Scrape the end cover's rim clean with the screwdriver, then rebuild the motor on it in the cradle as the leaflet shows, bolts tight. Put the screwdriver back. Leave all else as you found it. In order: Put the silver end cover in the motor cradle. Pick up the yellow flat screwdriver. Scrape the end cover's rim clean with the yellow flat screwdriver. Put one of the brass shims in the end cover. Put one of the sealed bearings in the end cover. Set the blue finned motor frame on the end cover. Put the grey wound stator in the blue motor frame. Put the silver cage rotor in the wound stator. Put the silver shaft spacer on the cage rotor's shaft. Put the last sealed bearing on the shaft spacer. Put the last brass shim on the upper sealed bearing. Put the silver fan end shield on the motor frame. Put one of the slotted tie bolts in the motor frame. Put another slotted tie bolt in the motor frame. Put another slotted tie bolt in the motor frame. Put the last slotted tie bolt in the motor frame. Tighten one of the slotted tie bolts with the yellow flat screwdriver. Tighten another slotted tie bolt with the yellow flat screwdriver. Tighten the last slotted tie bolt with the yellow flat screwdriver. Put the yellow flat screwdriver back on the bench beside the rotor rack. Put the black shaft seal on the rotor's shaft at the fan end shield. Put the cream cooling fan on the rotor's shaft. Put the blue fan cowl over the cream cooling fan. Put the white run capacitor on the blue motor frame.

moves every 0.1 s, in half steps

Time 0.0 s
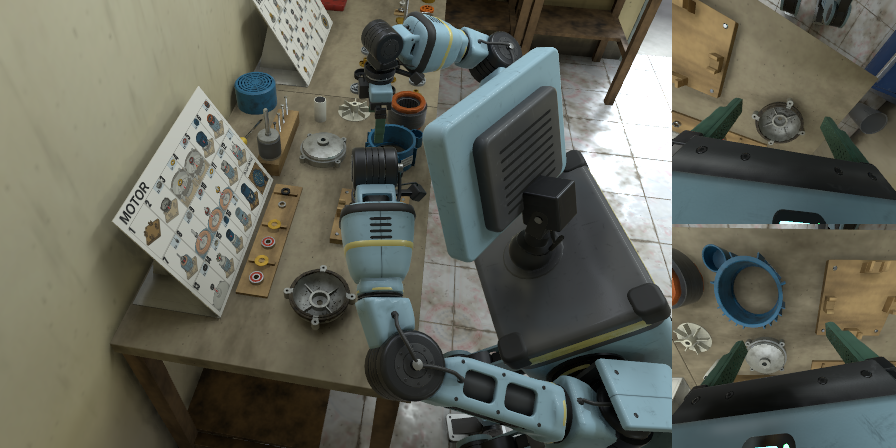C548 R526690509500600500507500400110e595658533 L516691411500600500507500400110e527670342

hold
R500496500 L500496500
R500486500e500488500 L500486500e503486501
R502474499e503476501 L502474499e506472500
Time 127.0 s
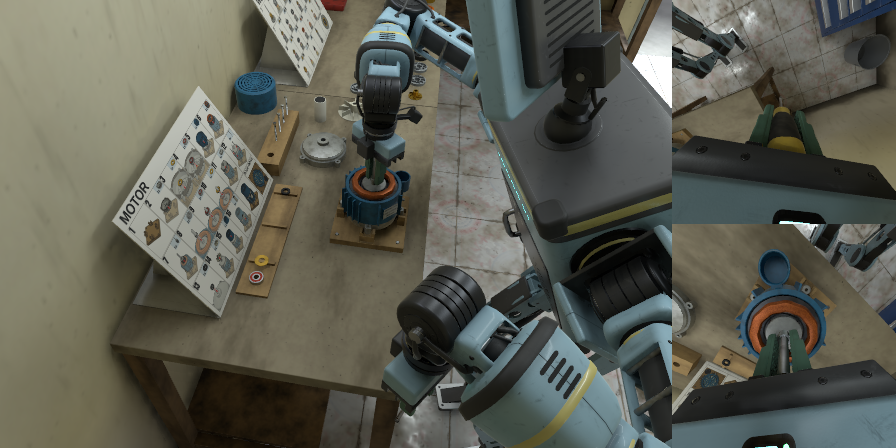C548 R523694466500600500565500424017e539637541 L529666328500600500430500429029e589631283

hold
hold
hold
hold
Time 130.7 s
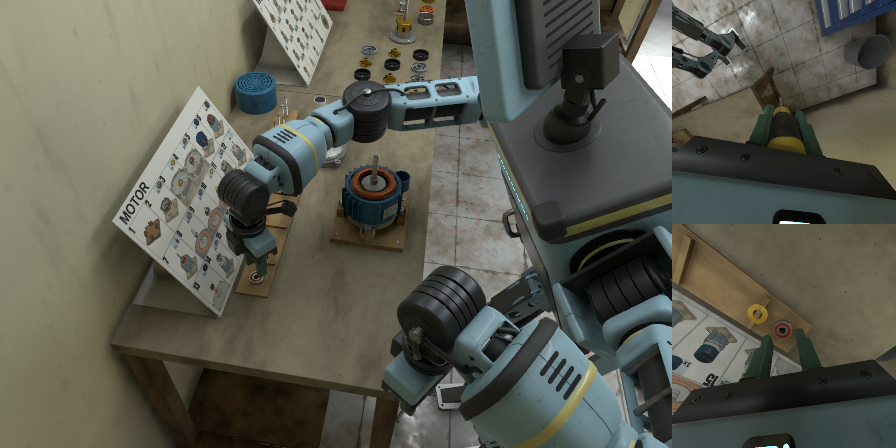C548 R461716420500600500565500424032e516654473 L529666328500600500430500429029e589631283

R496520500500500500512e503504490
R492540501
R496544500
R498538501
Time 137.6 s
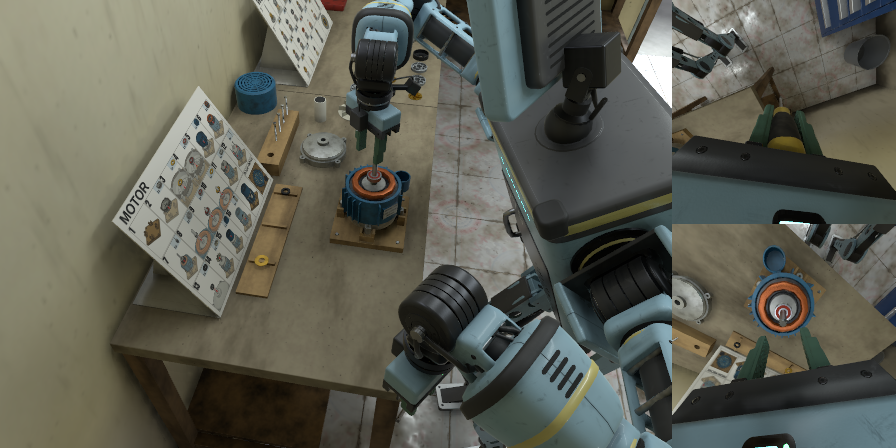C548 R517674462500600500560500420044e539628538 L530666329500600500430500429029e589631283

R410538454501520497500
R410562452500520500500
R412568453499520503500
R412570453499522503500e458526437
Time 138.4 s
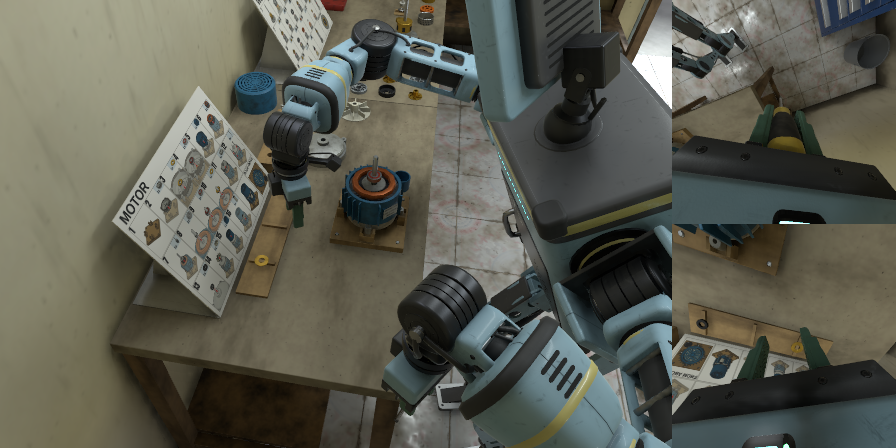C548 R478701441501600500532500405044e520639508 L529666328500600500430500429029e589631283

R418570457500520500500
R421560458499520503500
R437552467501516502500
R456534477501510502500
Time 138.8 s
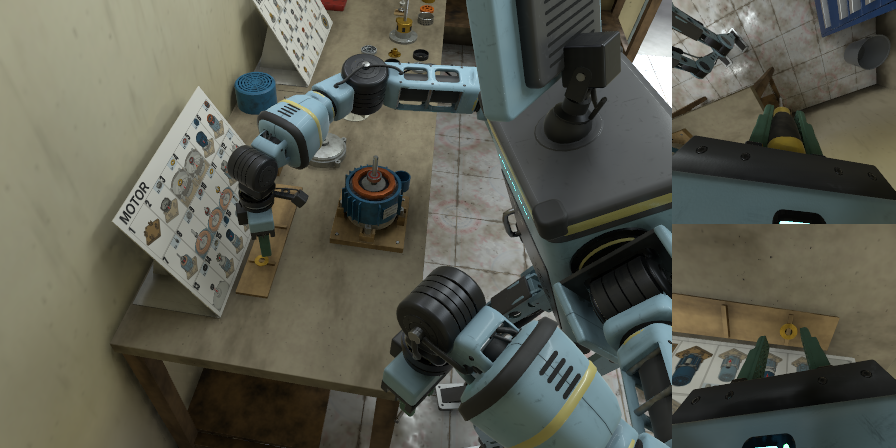C548 R463713433501600500519500402044e516648490 L529666328500600500430500429029e589631283

R478518487
hold
hold
hold
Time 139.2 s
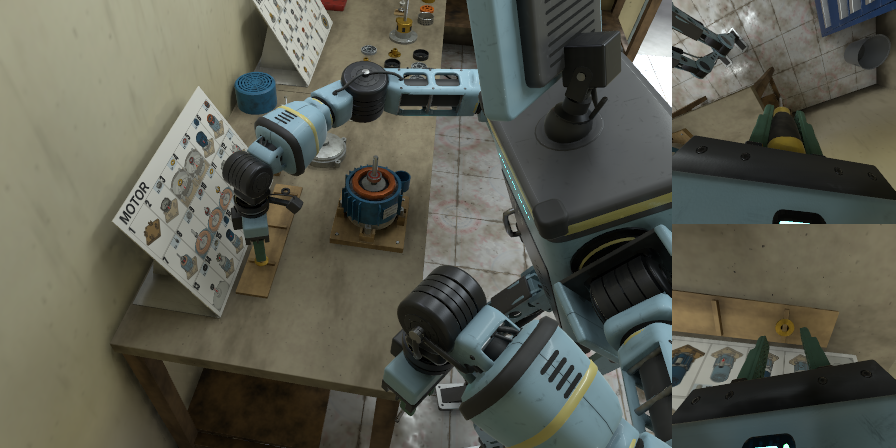C548 R462715432500600500518500402044e516650486 L529666329500600500430500429029e589631283

hold
R500520500500500500503
R500540500
R500546500500500500496
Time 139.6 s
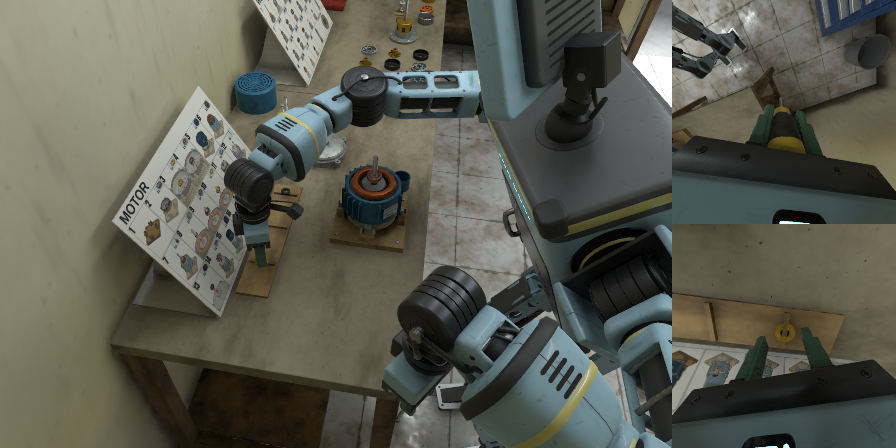C548 R462720432501600500518500402046e516653485 L529666328500600500430500429029e589631283

R497536499
R500522500
hold
hold
hold
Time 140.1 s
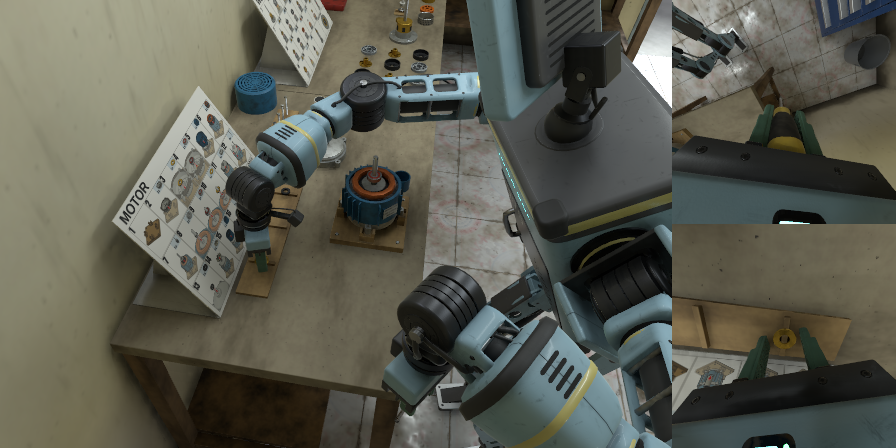C548 R461724432500600500518500402042e516656485 L529666328500600500430500429029e589631283

hold
R500500500500500500495
hold
R500500500500500500495
hold
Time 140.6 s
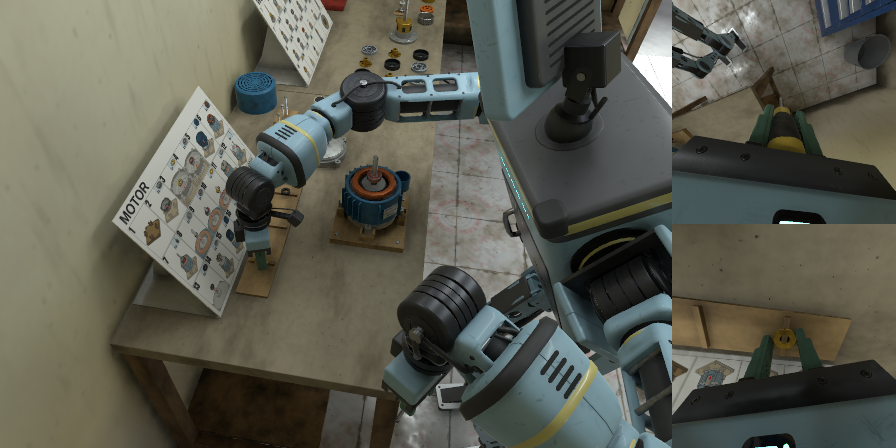C548 R461724432500600500518500402033e516656485 L529666328500600500430500429029e589631283

R500500500500500500495
hold
R500500500500500500495
hold
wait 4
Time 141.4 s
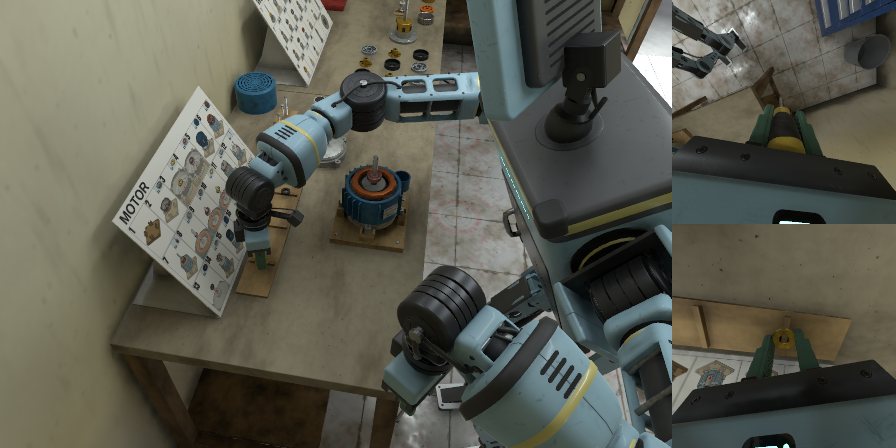C548 R461724432500600500518500402028e516656485 L529666328500600500430500429029e589631283

R500474500
R505444502e498464512
R526420507e501446534
R551414510e506442553
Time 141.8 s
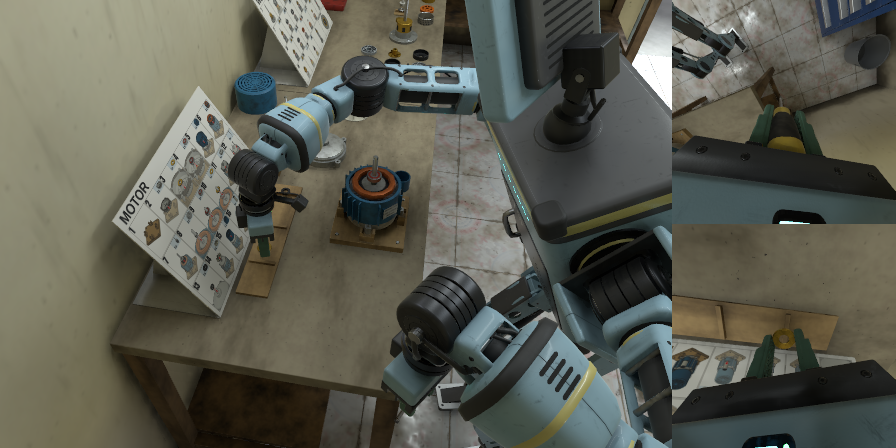C548 R465711433500600500518500402028e516649489 L529666328500600500430500429029e589631283

R572414514e511444565
R589422518e517446569
R596428520e522448566
R595428518
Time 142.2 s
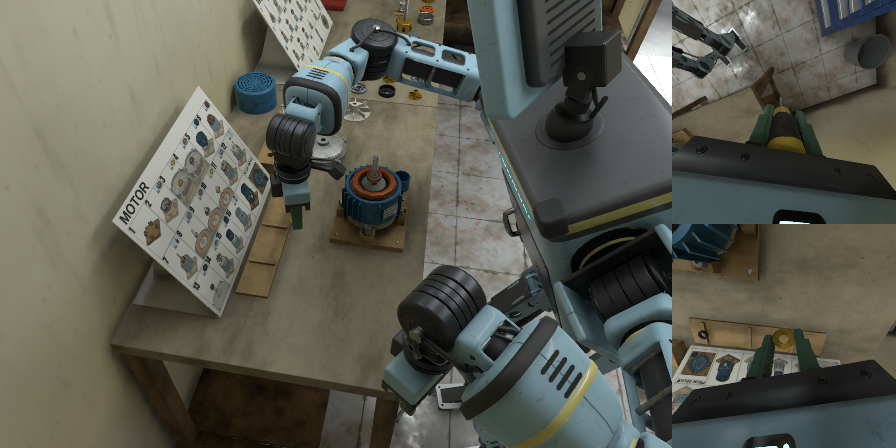C548 R484694437499600500518500402028e519637504 L529666328500600500430500429029e589631283

R596432520
R596432520
R592432519
R587438517e527462535
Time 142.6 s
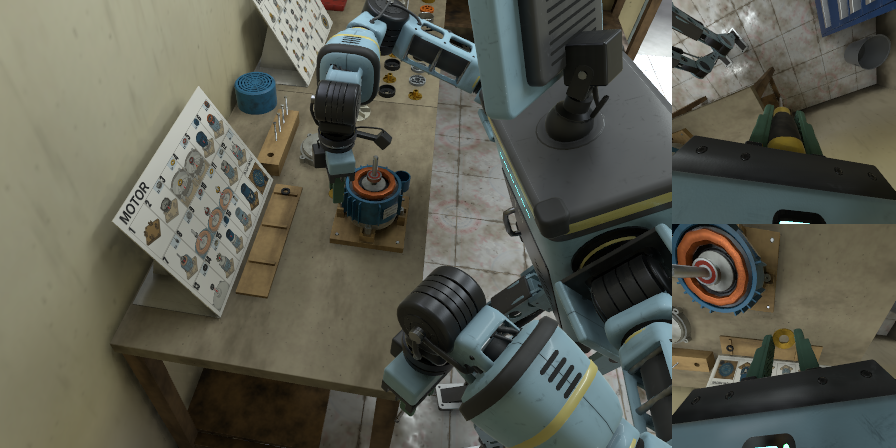C548 R505679441499600500518500402028e525628515 L529666328500600500430500429029e589631283

R570450513e522468523
R549464509e517476515
R526480505
hold
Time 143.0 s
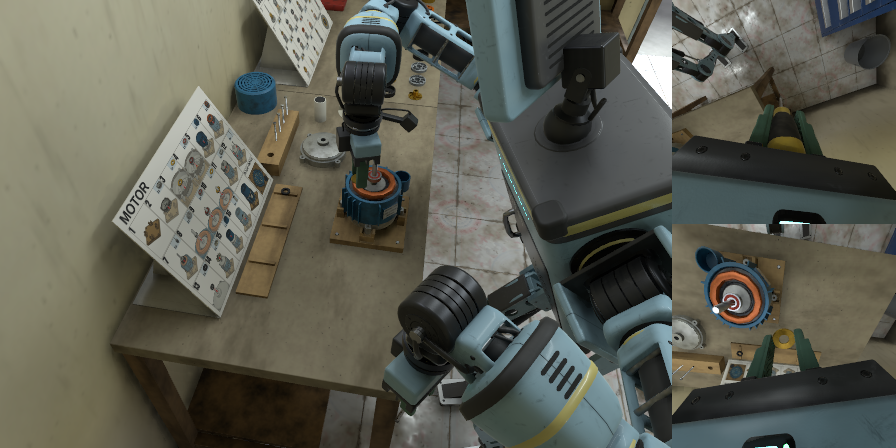C548 R514673443500600500518500402028e528623518 L529666328500600500430500429029e589631283

hold
hold
hold
B498496500
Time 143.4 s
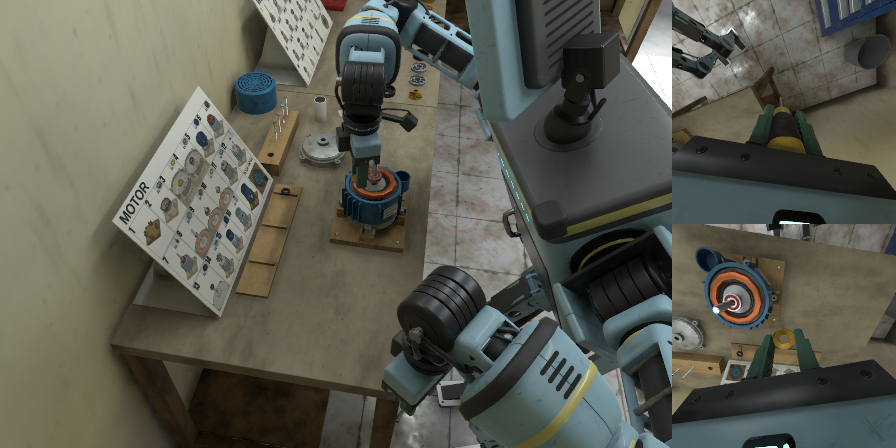C548 R514673443500600500518500402028e528623518 L529666328500600500430500429029e589631283

B496488500
B494480500
B492474500
B490470500
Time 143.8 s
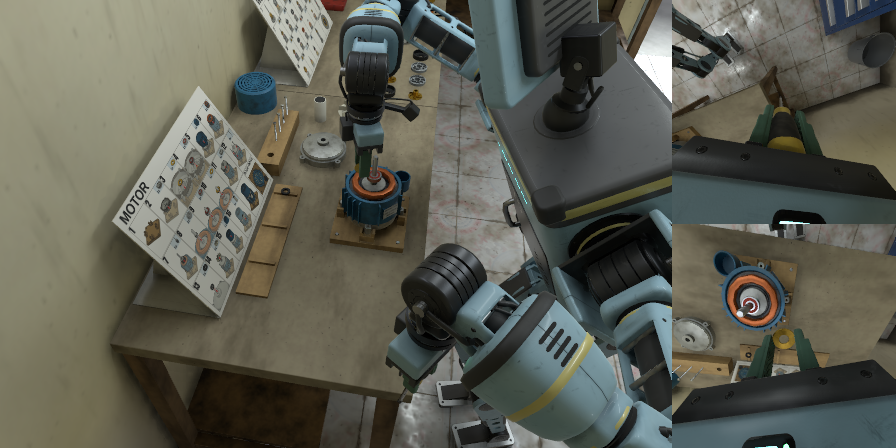C548 R516673453500600500518500402028e530623526 L531666338500600500430500429029e590631290

B490470500
B491473500
B493478500
B495485500
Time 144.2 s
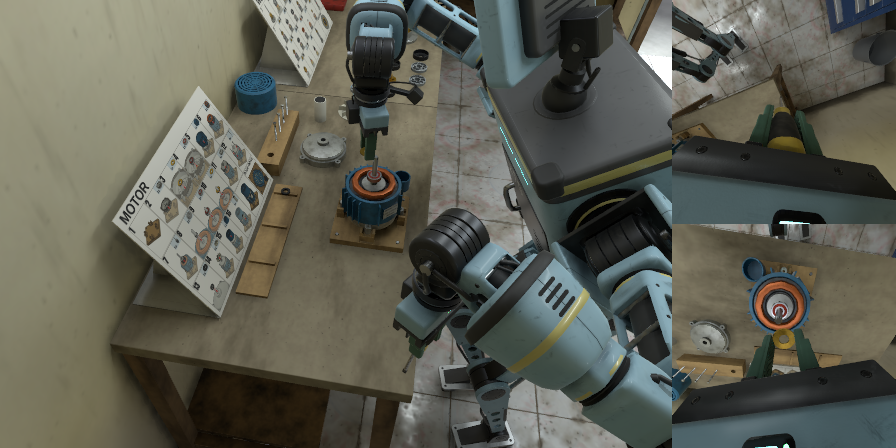C548 R518673465500600500518500402028e533623539 L534666350500600500430500429029e593631303

hold
hold
hold
hold
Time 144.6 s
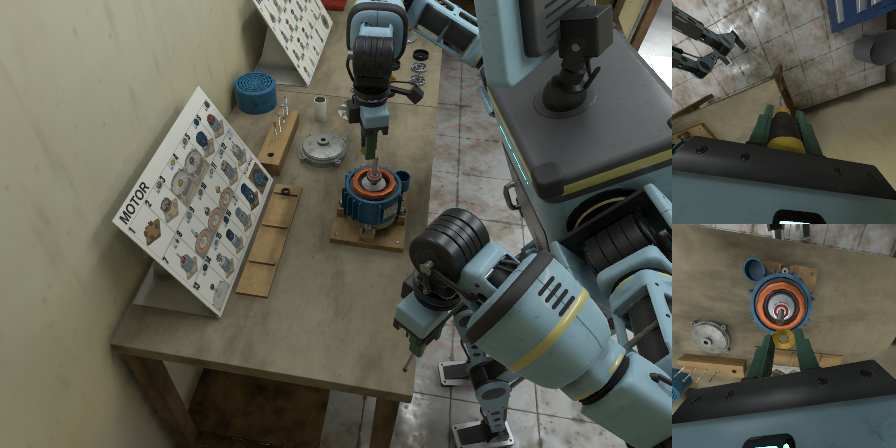C548 R518673464500600500518500402028e533623540 L534666350500600500430500429029e594631304

hold
hold
hold
hold
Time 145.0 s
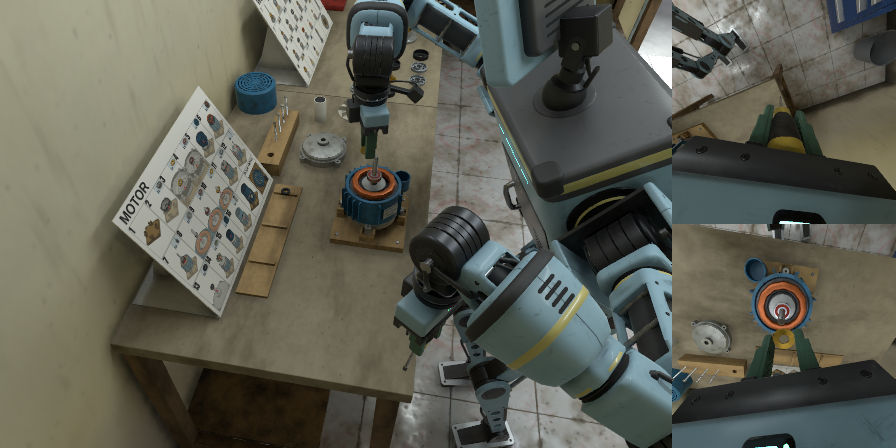C548 R518673465500600500518500402028e533623540 L534666350500600500430500429029e594631304

R517506504
R532512509
R525518507
R512522502
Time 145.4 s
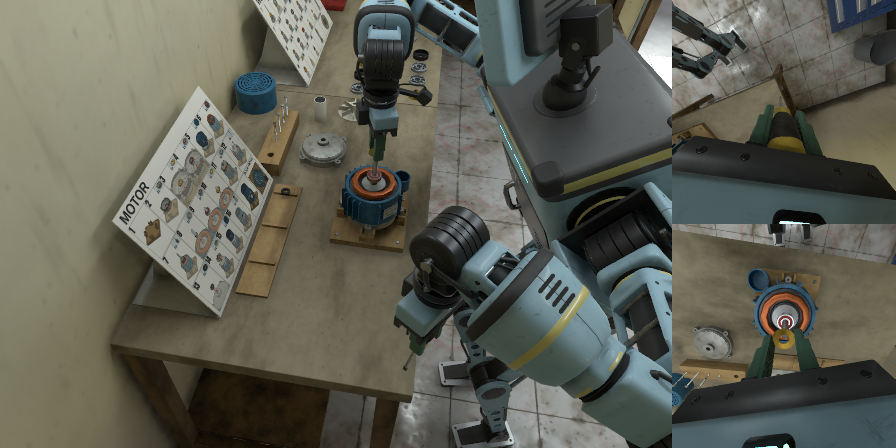C548 R523676466500600500518500402028e534624542 L535666350500600500430500429029e594631304

R502522499
R500518500
R500510500
R501504502
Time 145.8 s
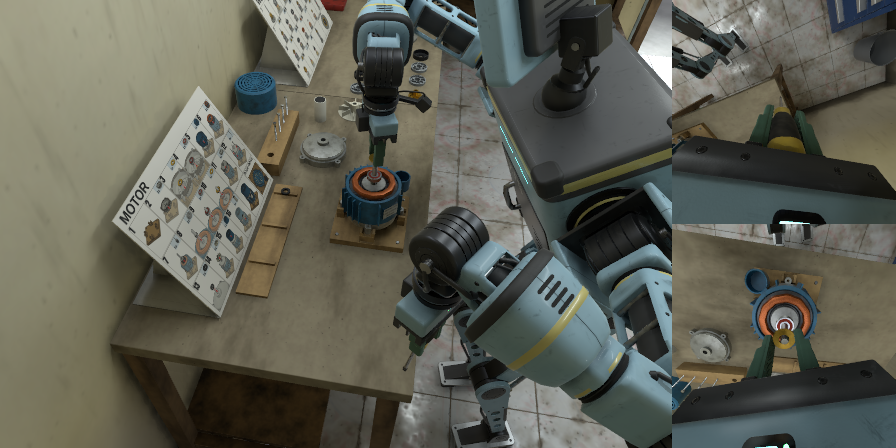C548 R523679466500600500518500402028e533626542 L534666350500600500430500429029e594631304

hold
R500500500
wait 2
R500518500
R500538500
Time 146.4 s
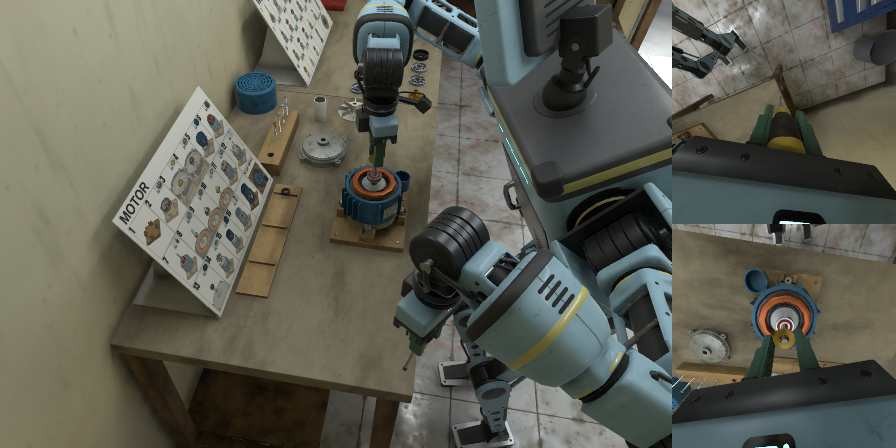C548 R523680466500600500518500402028e533626542 L534666350500600500430500429029e594631304

R500542500
R498536501
R501528502e499506503
R501520502
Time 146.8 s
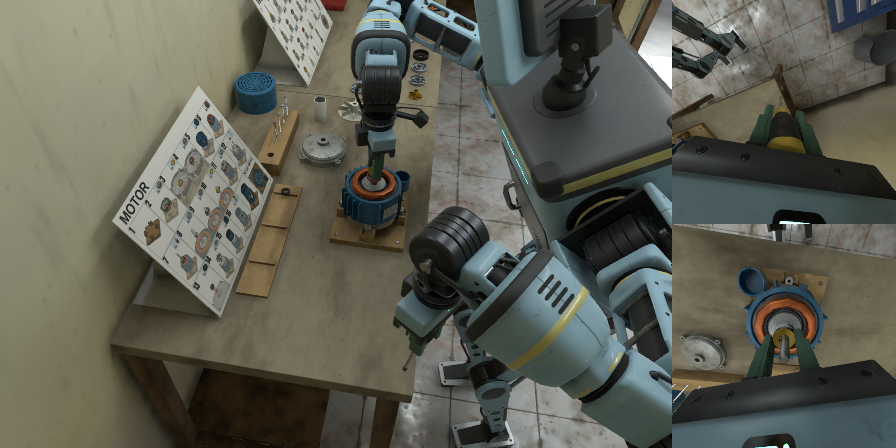C548 R523689466500600500518500402028e532630542 L534666350500600500430500429029e594631304

R500508500
R500504500
hold
hold
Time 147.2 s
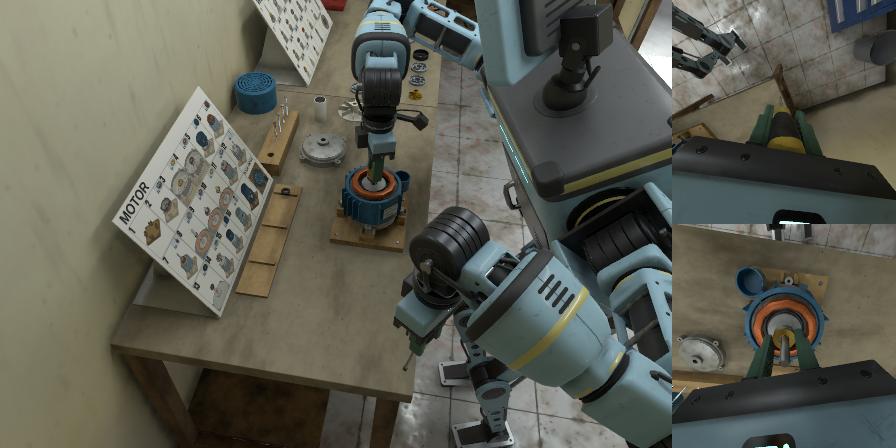C548 R523690466500600500518500402028e532630542 L534666350500600500430500429029e594631304

R501502502502500499515
R501502502502500499513
R500502500500500500500
hold
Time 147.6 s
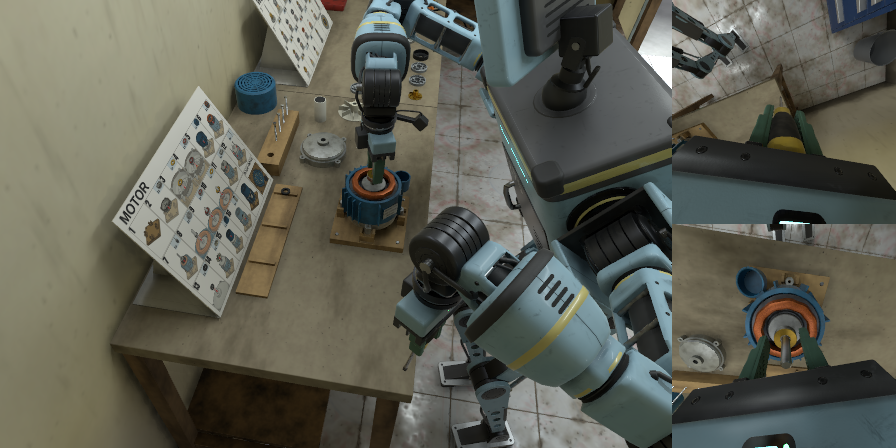C548 R523690466500600500518500402041e532630542 L534666350500600500430500429029e594631304

R500486500
R500464500
R499438503
R498416505
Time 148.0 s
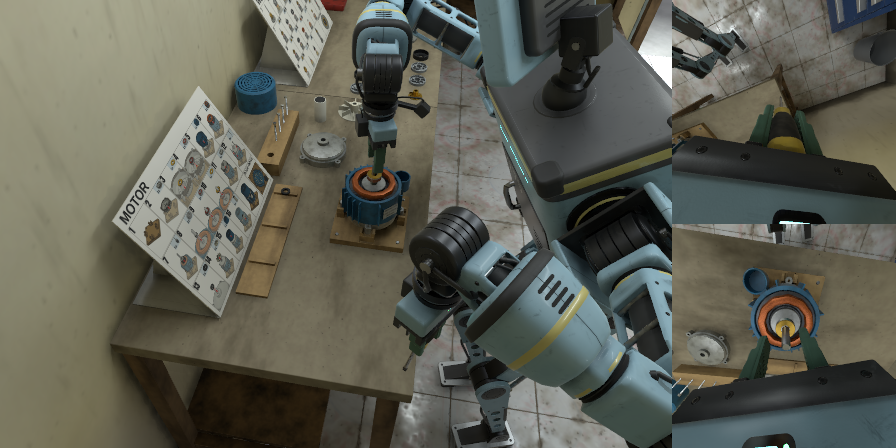C548 R523680466500600500518500402041e533627543 L534666350500600500430500429029e594631304

R489430526
R473478562e528500547
R460522587
R457544591
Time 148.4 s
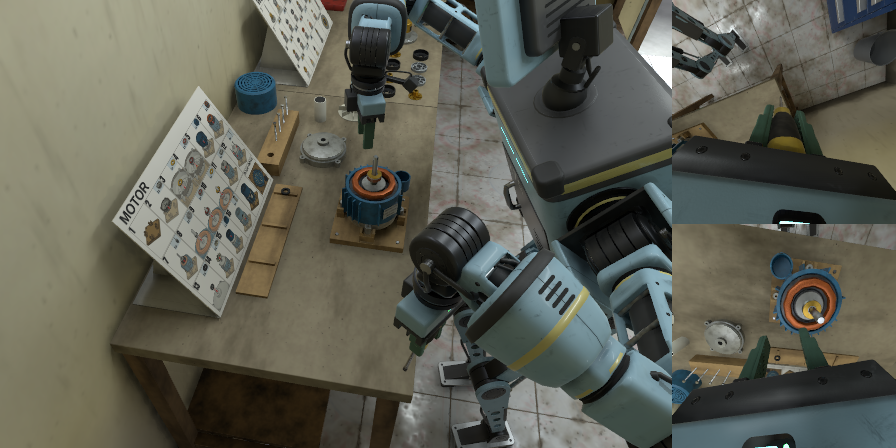C548 R516677480501600499518499402041e538627552 L534666350500600500430500429029e594631304

R460556587
R459558585
R460558587e535536550
R458556590e536532546
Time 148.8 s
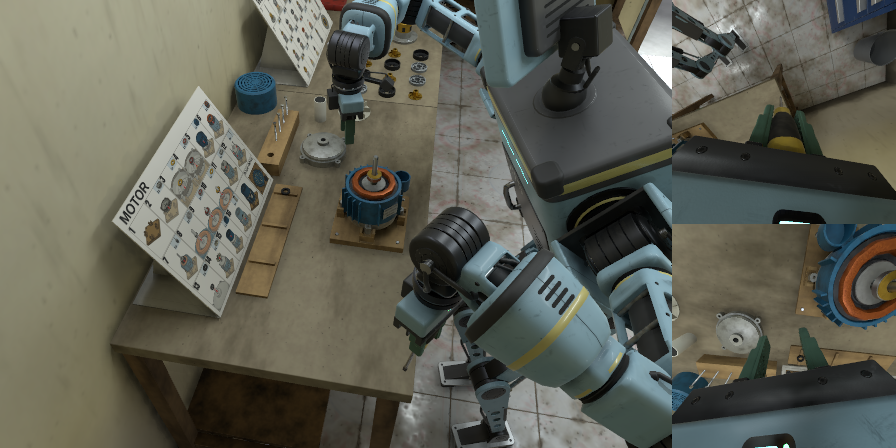C548 R507690500501600500518499402041e545636564 L534666350500600500430500429029e594631304

R458556590e535532540
R460558589
R463556584
R465548579
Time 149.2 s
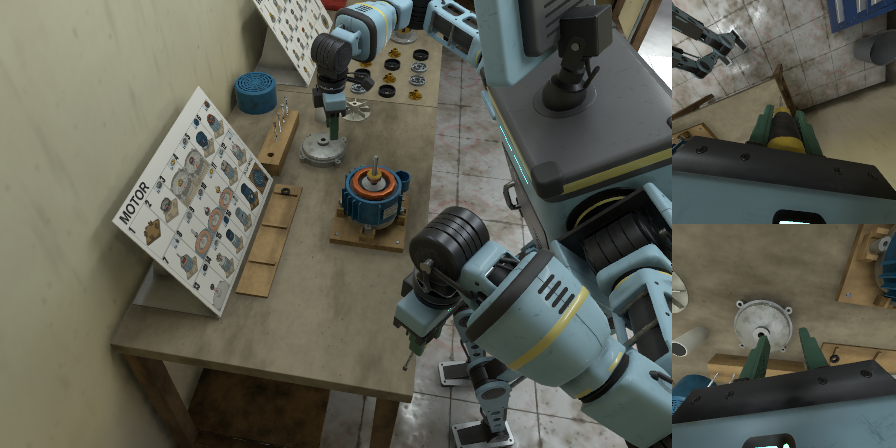C548 R498702519501600500518499402041e552644572 L534666350500600500430500429029e594631304

R471542568
R478532552
R484520530
R494508511501502502500
